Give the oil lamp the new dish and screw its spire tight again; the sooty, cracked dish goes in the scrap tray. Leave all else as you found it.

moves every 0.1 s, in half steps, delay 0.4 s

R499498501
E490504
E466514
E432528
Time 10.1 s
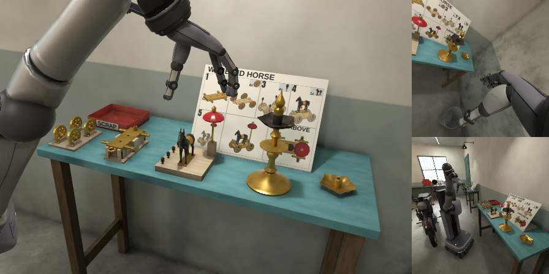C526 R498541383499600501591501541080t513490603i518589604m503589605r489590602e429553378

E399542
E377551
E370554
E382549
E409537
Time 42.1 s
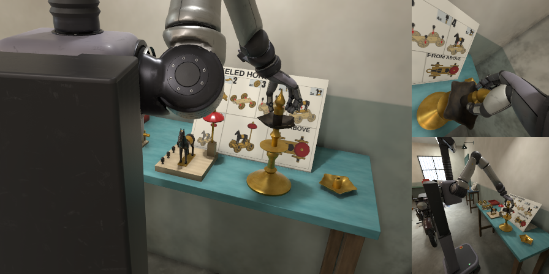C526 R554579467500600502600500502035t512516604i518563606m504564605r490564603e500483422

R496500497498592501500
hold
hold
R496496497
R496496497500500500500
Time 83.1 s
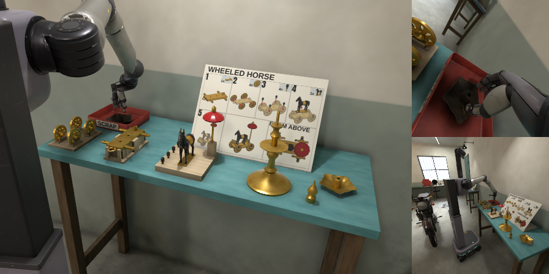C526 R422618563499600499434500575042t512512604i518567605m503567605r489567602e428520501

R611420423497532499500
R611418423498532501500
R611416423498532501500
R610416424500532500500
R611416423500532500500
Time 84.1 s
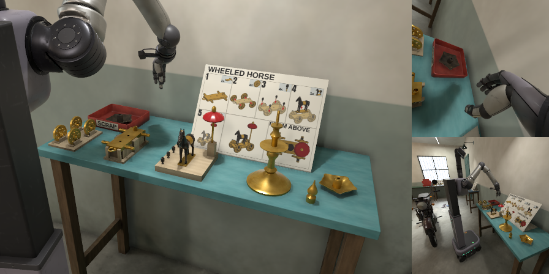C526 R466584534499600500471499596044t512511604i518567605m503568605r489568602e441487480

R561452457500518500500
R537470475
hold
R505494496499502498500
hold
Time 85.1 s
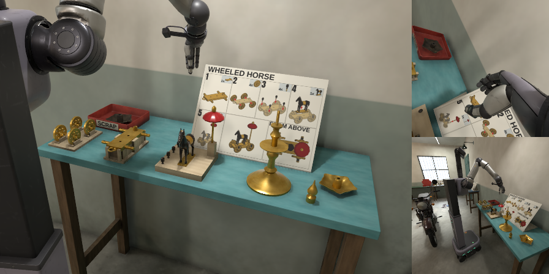C526 R489568520499600500493500600044t512511604i518567605m503568605r489568602e444479470

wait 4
B496495500
B490488500
B483478500
B477470500
B471461500
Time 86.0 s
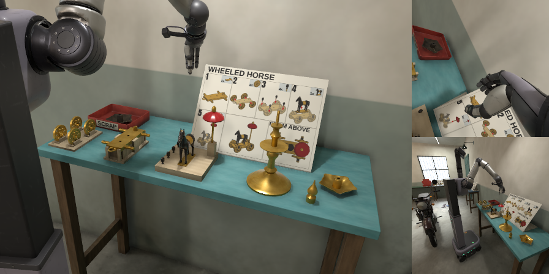C526 R489568520499600500493500600044t512511604i518567605m503568605r489568602e444479470

B466455500
B462450501
B459447501
B457445500
B457444500
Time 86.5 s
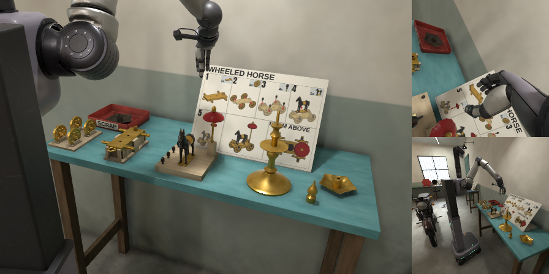C526 R502568508499600500493500600044t512511604i518567605m503568605r489568602e459479456

B458445500
B460449500
B464454500
B469459501
B474466501
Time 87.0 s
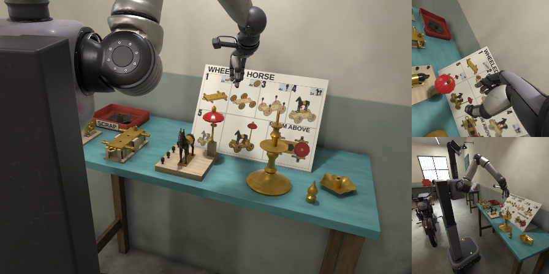C526 R528568484499600500492500600044t512511604i518567605m503568605r489568602e486479433

B480474500
B487483500
hold
hold
hold
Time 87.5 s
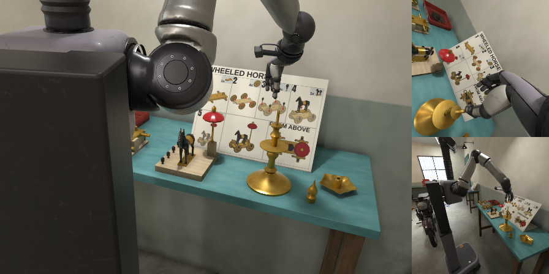C526 R548568466499600500492500600044t512511604i518567605m503568605r489568602e504479416

R522512500500504500500 B500499500
R558528492498508501500
R596546487498514501500
R616562488500518500500
R623578491499520498500
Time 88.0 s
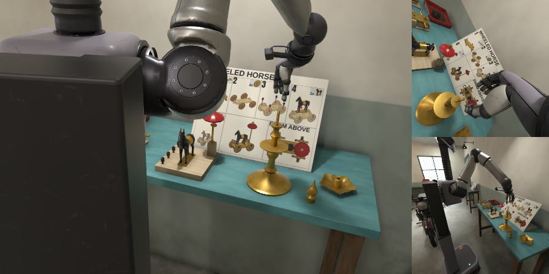C526 R550568465500600500492500600044t512511604i518567605m503568605r489568602e506480415

R621596492501520497500e612580521
R612612492501518497500e613592516
R601624493502516499500e608602512
R589630497502514499500e596612511
R581632498502512499500e586620507
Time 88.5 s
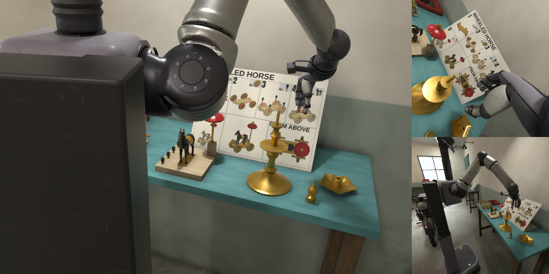C526 R570579463499600499503501600044t512511604i518567605m503568605r490568602e524490420

R577632498501512497500e572626503
R573624495501512497500e563628496
R559602493501510497500
R543574492502508499500
R524542495
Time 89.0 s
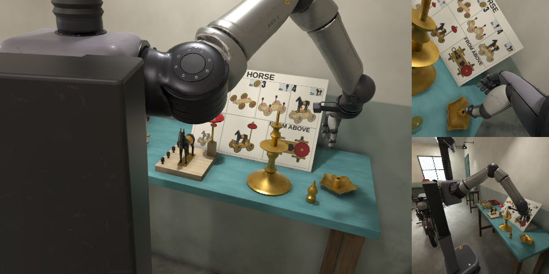C526 R590605462498600499513501599044t512511604i518567605m503568605r490568602e544513422

R512522497
hold
hold
hold
hold
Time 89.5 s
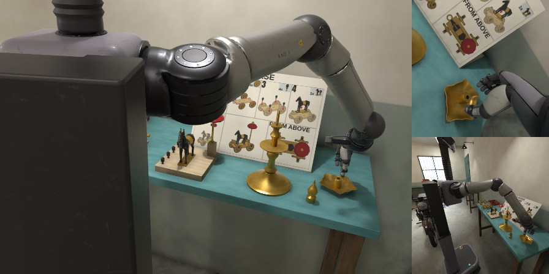C526 R601623461499600499518501598044t512511604i518567605m503568605r490568602e550529421

hold
hold
R496496500
hold
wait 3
R495510503
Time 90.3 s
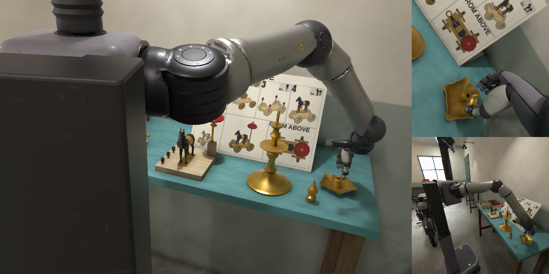C526 R601623461499600500518500598044t512511604i518567605m503568605r490568602e550530421

R492520506
R489534505
R492542502
R496540500
R497532499
R497518499
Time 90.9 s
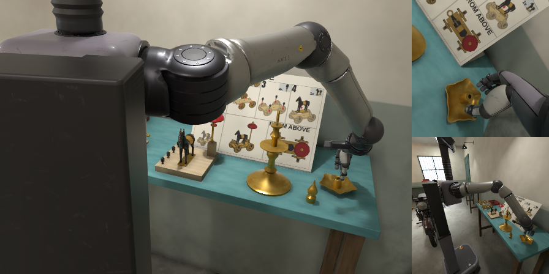C526 R600626462499600500518501598044t512511604i518567605m503568605r490568602e550532421

hold
hold
hold
R499500498t500505500i500496500m500496500r500496500
R501502497i500495500m500495500r500495500
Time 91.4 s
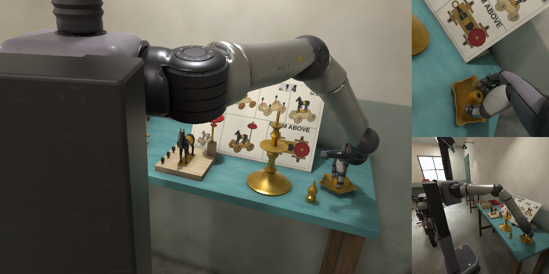C526 R600632462499600500518501598044t512511604i518567605m503568605r490568602e551537421

Rt500505500i500495500r500495500
Rt500504500i500495500m500496500r500495500
Rt500504500i500495500m500496500r500495500
Rt500504500i500495500m500496500r500495500
Rt500504500i500495500m500496500r500495500
Rt500504500i500495500m500496500r500495500
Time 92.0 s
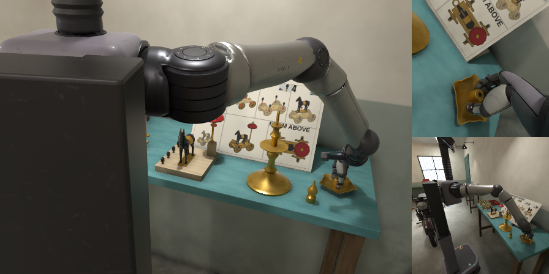C526 R600633462499600500518501598033t512516604i518562605m503562605r490562602e551538421

Rt500504500i500495500m500496500r500495500
Rt500504500i500501500m500495500r500495500
Rt500504500i500502500m500495500r500495500
Rt500504499i500495499m500499500
Rt501510497i499491498m500498498
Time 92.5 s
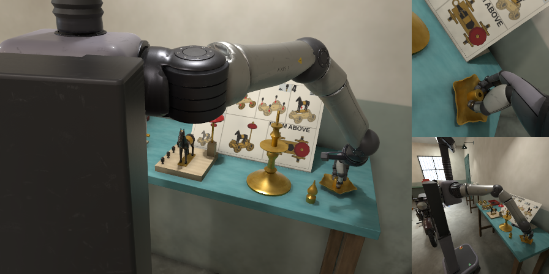C526 R600633462499600500518500598021t513522604i518555606m503556605r490554602e551538421

Rt501509497i499492498
Rt501510497m500497498
R499496498t501512497i500492498m500496499
R499484498t501513496
R499470498t501514496i500490497m501495499r500499500
R498450501
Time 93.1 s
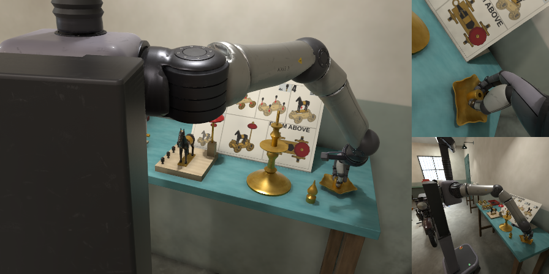C526 R600633462499600500518501598018t513524604i517554605m503555605r490549602e551538421

R496436502
R498430501t501514496
R497436499t501517495i499488497m500494498
R499456498t502519494i498487496m500493497
Rt502519493
hold
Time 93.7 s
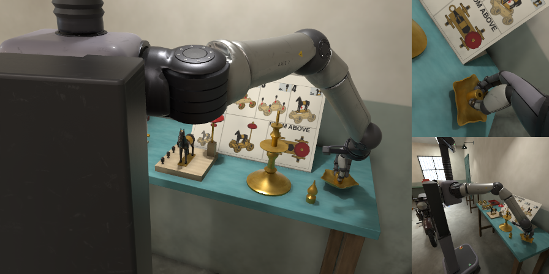C526 R601626462499600500518500598017t513524604i519554605m504555605r490548602e550530422

hold
hold
R487472502500496500500e500478496
R479444502500492500500
R467404501500484500500
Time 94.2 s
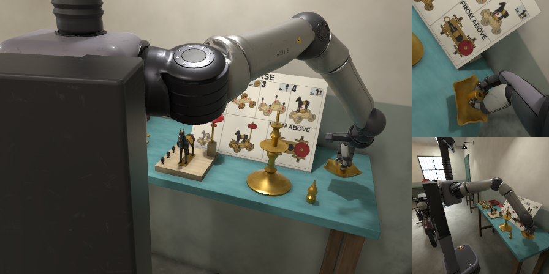C526 R601619462499600500518501598016t513525604i517554606m503555605r490548602e549526422

R459376498500478500500
R453358499500474500500
R450350498500474500500
R452348497500474500500
R450350498498474501500e439414485
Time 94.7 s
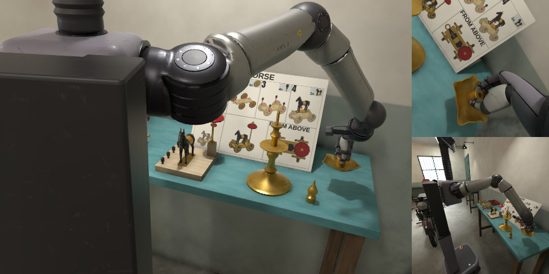C526 R598611462499600500513501599016t513525604i517554606m503555605r490548602e546516421

R437362499498472501500
R420382499498472501500
R400420500500474500500
R385456501500478500500
R374484501500480500500
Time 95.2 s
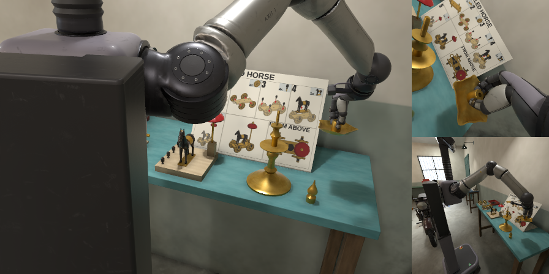C526 R588581462499600500495500600016t513525604i517554606m503555605r490548602e533497420

R373496500498482501500e429458488
R382502500498484501500
R399508498498486501500
R430514498500490500500
R462520499
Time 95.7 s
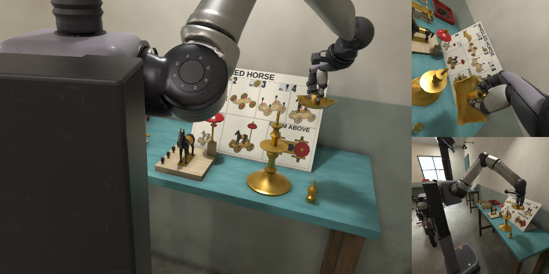C526 R567569462500600500479500598016t513525604i517554606m503555605r490548602e518485417

hold
R496508500t501518494i500486495
hold
hold
hold
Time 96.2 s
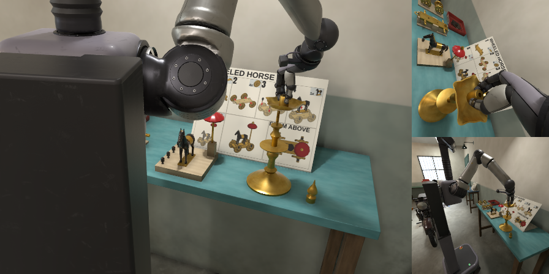C526 R551572462500600499471501596016t513525604i517554606m503555605r490548602e511482416

hold
R492498506
R485498514
R485500514
R487502511
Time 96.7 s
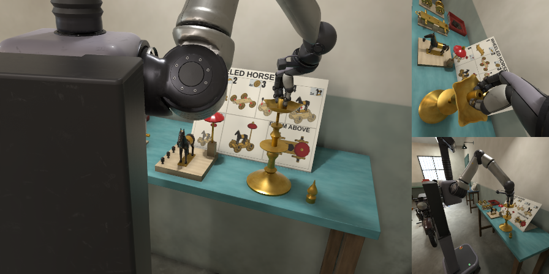C526 R551573462500600499471501596016t512525604i519553606m503555605r490548602e512482417

R495502503
R497502499
R499502498t503519494m501492497
R497504499
R497504499
